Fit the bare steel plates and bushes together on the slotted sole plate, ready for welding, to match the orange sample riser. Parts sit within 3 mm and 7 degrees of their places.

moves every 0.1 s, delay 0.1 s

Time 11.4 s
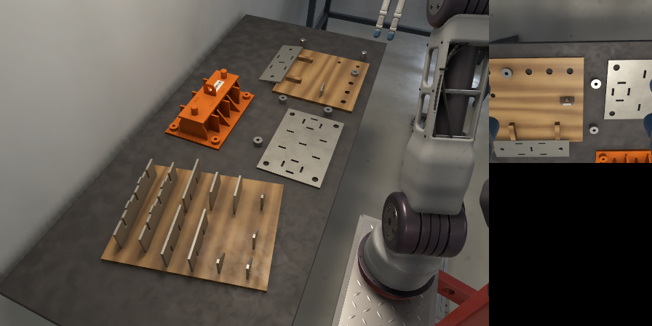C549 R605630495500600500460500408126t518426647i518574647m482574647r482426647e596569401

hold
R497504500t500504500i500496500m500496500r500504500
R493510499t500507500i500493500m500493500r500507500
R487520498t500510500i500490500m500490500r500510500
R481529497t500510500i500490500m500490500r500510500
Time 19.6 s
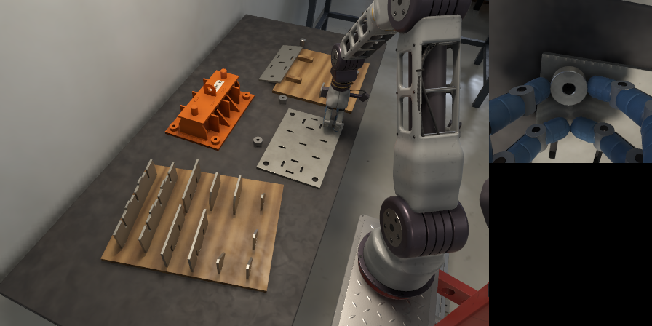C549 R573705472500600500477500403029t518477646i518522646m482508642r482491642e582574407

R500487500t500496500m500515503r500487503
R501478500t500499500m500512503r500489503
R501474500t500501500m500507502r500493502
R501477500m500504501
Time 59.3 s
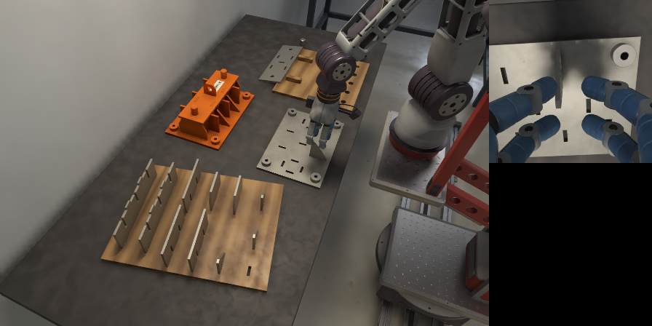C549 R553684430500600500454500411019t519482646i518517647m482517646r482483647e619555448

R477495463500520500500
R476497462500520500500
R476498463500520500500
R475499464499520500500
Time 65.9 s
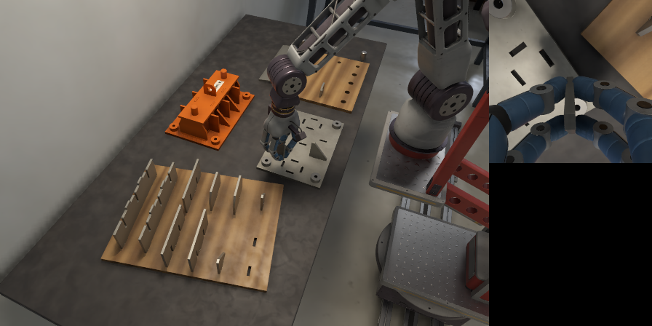C549 R526687424500600499419499442000t519492646i518508646m482508646r482493646e595563441

R517507552501480500500
R516508552501480499500
R516510552501480500500
R515512553500480500500
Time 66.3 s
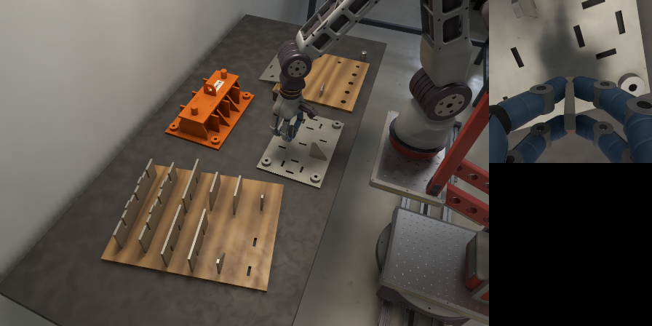C549 R532690445500600500437500422000t519492646i518508646m482508646r482493646e599561449

R515516548501481500500
R512519541501484500500
R509520526501490500500
R504517513
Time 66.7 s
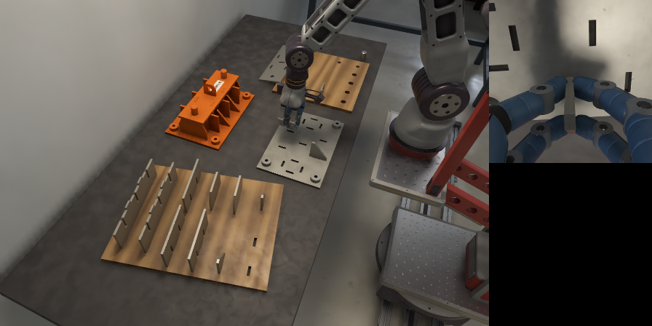C549 R538697464500600499458499409000t519492646i518508646m482508646r482493646e598561457

R501511503
hold
hold
hold
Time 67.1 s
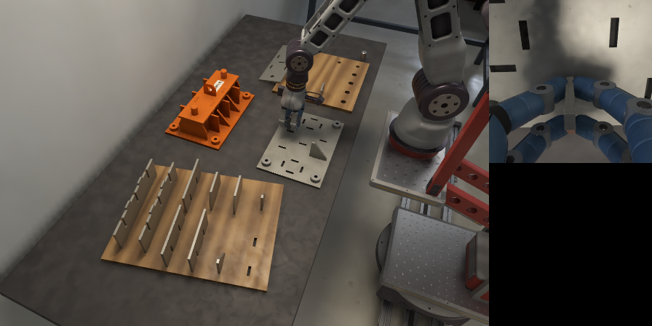C549 R538701465500600500459500409000t519492646i518508646m482508646r482493646e595562458

R500503500500499499500
R500506499
R500508500
R501507500
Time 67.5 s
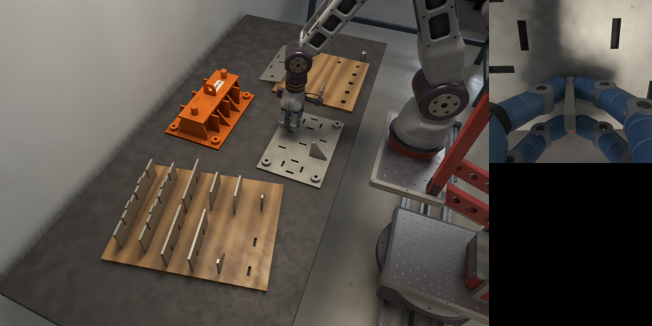C549 R538702465501600500460500408000t519492646i518508646m482508646r482493646e593563458

R500508501
R500508500
R500506500
hold
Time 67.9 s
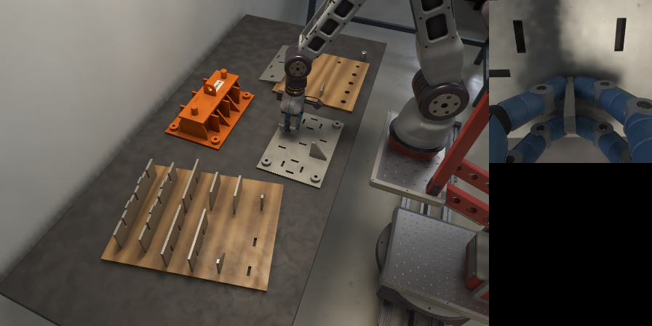C549 R538705465501600500460500408000t519492646i518508646m482508646r482493646e591564459

hold
Rt500517492i500475487m500476487r500524487
R500502500t500506497i500491496m500491496r500509496
Rt500499500i500500501m500500501r500500501
R501502500i500501500m500501500r500499500
R501501500
R501499500t500500499i500500499m500500499r500500499
R500493500t500497499i500502499m500502499r500498499
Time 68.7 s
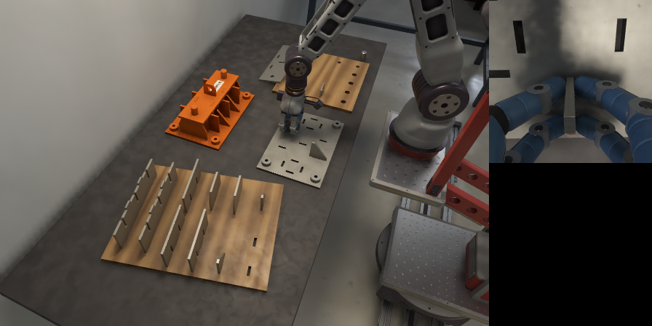C549 R539705465501600500460500408004t519490646i518510647m482511646r482491647e591564459

R500485500t500493500i500507500m500506500r500492500
R499473501t500493501i500507500m500507500r500492500
R499465501t500496501i500505500m500505501r500494500
R499463501m500501500r500498500
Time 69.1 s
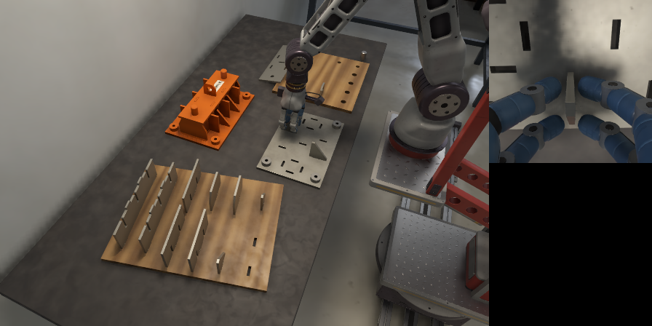C549 R539700465501600500460500408015t519484646i518515646m482515646r482485646e596562458

R500466500
R500473499
R500481498
R500490499
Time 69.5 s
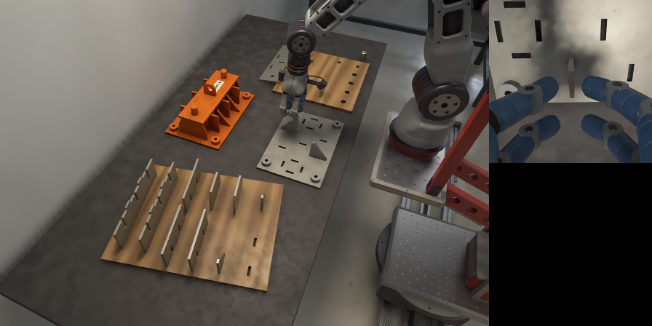C549 R539686465500600500460500408018t519483646i518517646m482517646r482483646e606558457

hold
hold
hold
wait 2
B500505500
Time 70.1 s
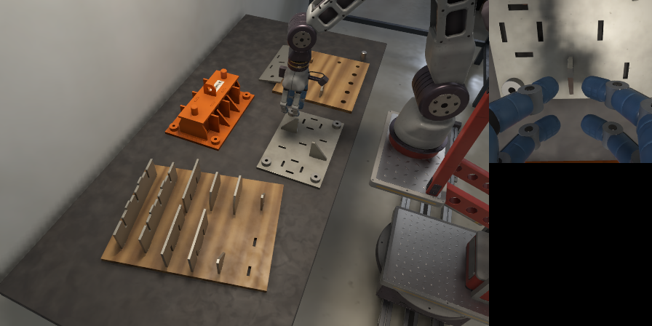C549 R539683465501600500460500408018t519483646i518517646m482517646r482483646e608557457

B500515500
B500527500
B500539500
B500549500
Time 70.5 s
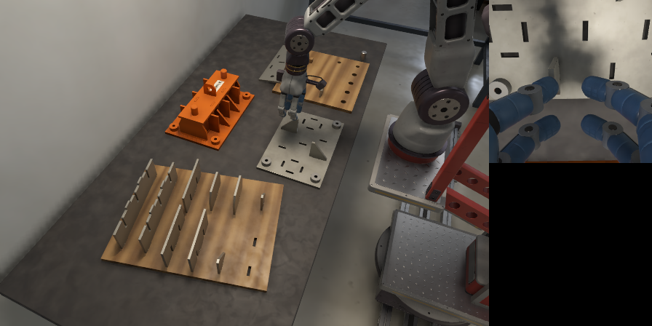C549 R536683459500600500460500408018t519483646i518517646m482517646r482483646e606557452

B501558500
B501564500
B500569500
B500572501
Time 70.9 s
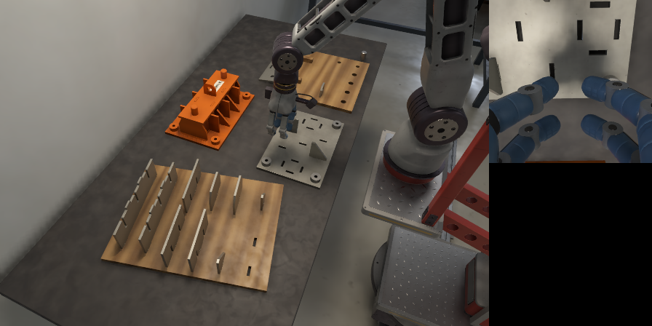C549 R526683438501600500460500408018t519483646i518517646m482517646r482483646e597557432

B501573501
B501572500
B500569500
B500564500
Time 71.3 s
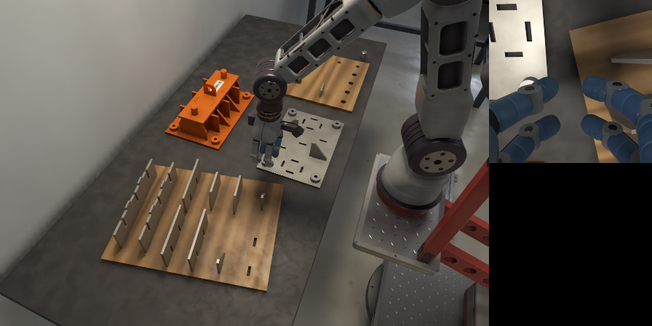C549 R514683411501600500460500408018t519483646i518517646m482517646r482483646e585557405

B500557500
B501548500
B500538500
B500527500
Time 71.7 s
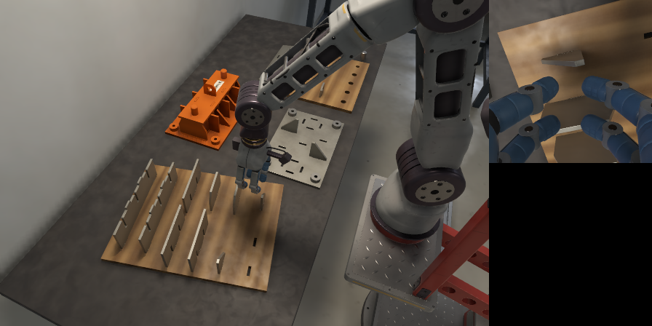C549 R505683391501600500460500408018t519483646i518517646m482517646r482483646e576557384

B500516500
hold
hold
hold
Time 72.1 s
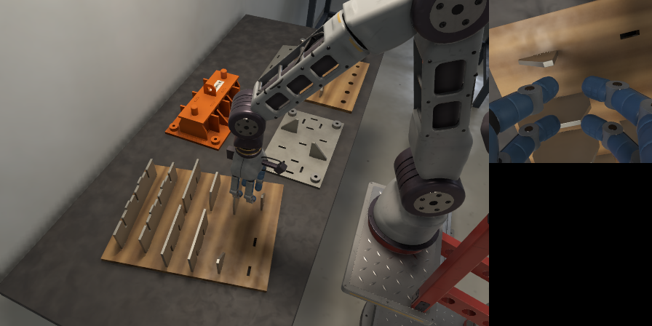C549 R503683385501600500460500408018t519483646i518517646m482517646r482483646e572557377

hold
hold
R499500498500497500500
R498499495500493500500
R496499490500488500500
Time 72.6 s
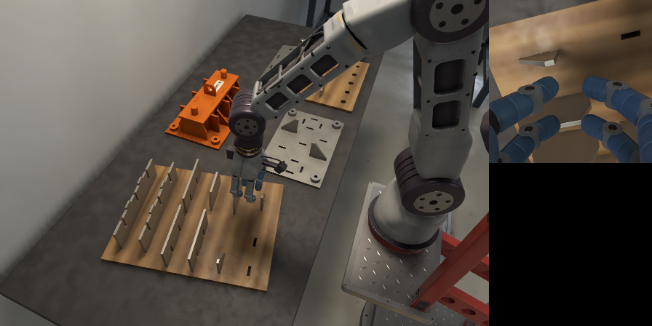C549 R503683385501600500463500407018t519483646i518517646m482517646r482483646e573557377

R495499487500484500500
R494500485500481500500
R494499485500480500500
R493499484500479500500
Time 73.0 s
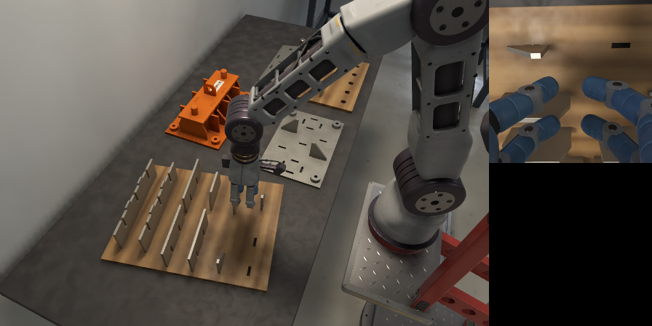C549 R501683380500600500484500401018t519483646i518517646m482517646r482483646e572558375

R493499484500479500500
R494500484500479500500
R494499484500479500500
R493499484499479500500
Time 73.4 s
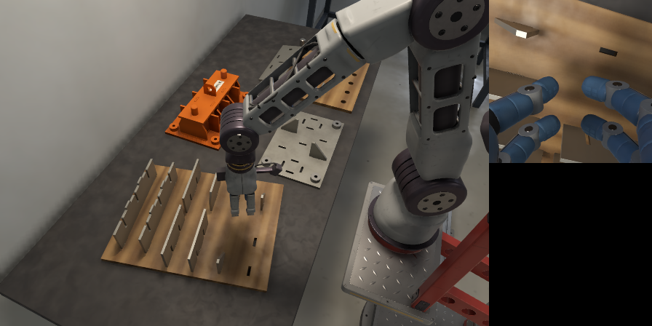C549 R498683374501600501513501401018t519483646i518517646m482517646r482483646e570558373

R493499484499479500500
R493500484500479500500
R494500483500480500500
R493500484500480500500
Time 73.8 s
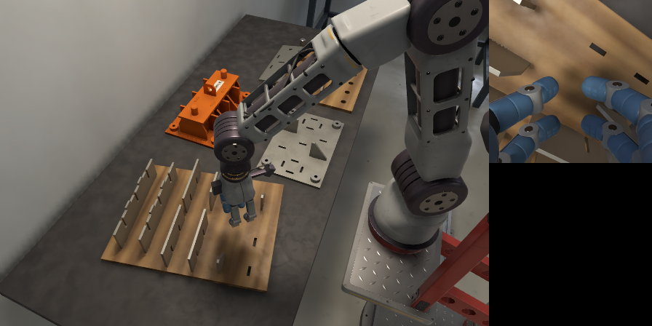C549 R496683367501600501542500409018t519483646i518517646m482517646r482483646e568559371

R494499484500479500500
R493499485500479500500
R494500485499479500500
R493500485499480500500
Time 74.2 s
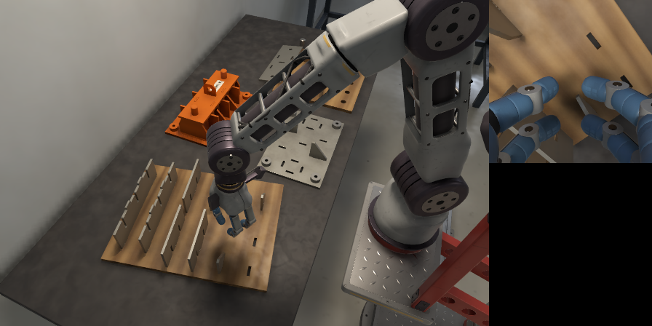C549 R493682361500600501566500425018t519483646i518517646m482517646r482483646e566560369

R493500484500479500500
R494500485500479500500
R494501485500479500500
R494501485499480500500
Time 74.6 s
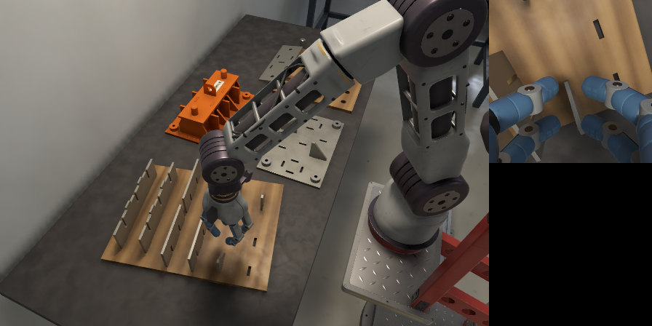C549 R490682355501600501585500447018t519483646i518517646m482517646r482483646e563561367

R494503484499480500500
R494505485500480501500
R494508487500482501500
R496512492500488500500
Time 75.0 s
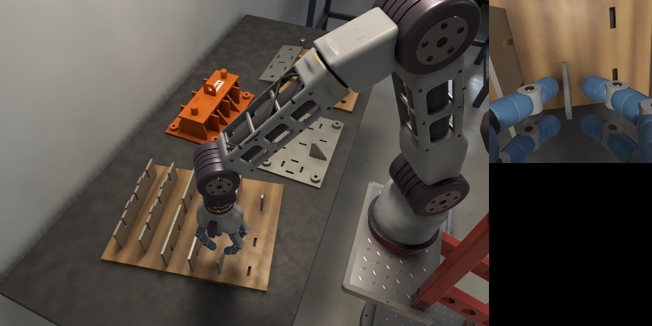C549 R488684348500600501596500472018t519483646i518517646m482517646r482483646e561562364

R498516496500493500500
R499512499
hold
hold
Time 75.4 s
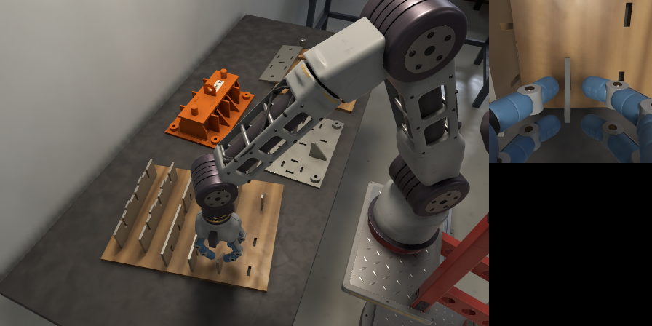C549 R487689347500600501598500481018t519483646i518517646m482517646r482483646e557564363

hold
R499504499
R497508498500501500500
R497516498
R499522499
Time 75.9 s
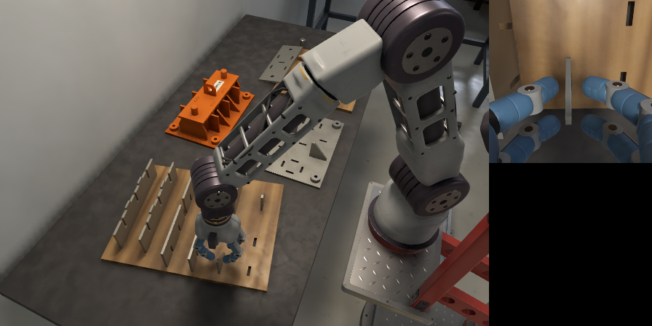C549 R486690346500600500598500481018t519483646i518517646m482517646r482483646e556565362

R501527499
R500526499
R500521499
R500515500
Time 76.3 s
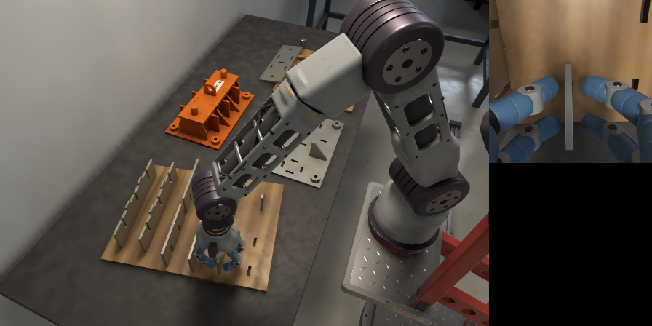C549 R486700346500600501598500480018t519483646i518517646m482517646r482483646e549568361

R500508500
hold
hold
hold
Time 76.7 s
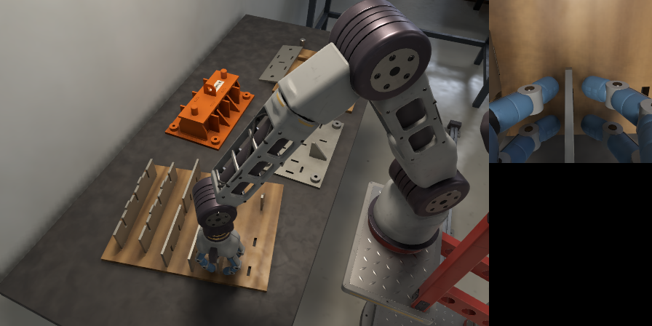C549 R486704346500600500598500480018t519483646i518517646m482517646r482483646e547570360

Rt500503500i500497500m500498500r500503500
R500501500t500505500i500496500m500496500r500504500
Rr500504500
Rt500505500i500496500m500496500r500504500
Rt500505500i500496500m500496500r500504500
Rt500505500i500496500r500504500
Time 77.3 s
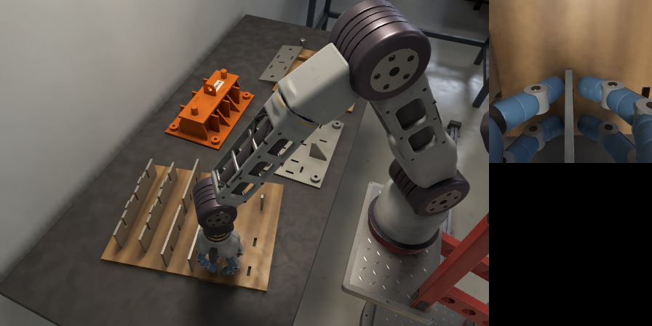C549 R486704346500600500598500480009t519489647i518513646m482513646r482487646e547570360

Rt499500500i500496500m500496500r500505500
Ri500501500m500496500r500505500
Rt500502499i500499499m500499500r500501499
Rt500512495i500487494m500488494r500513493
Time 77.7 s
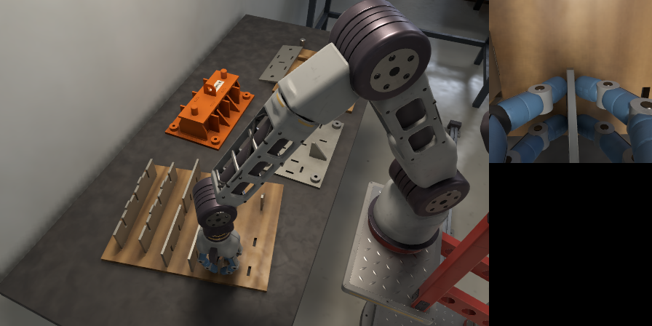C549 R486704346500600500598500480005t518490647i518511647m482510647r482490647e547570360

Rt500520490i500474486m500476486r500525485
Rt500523487i500468480m500468480r500532480
R500499500m500470481
R500496500i500469481r500530481
